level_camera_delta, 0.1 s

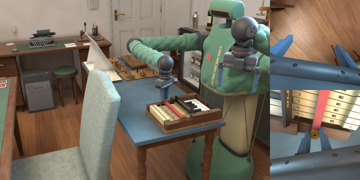R 155 658 1417, 0 100 0, -70 0 -72, 23. L 369 391 934, 0 100 0, 87 0 -49, 110. Camera 1557, -1 39 92, 100 2 0

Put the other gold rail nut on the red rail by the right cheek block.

R501501500499554500477 L500500500
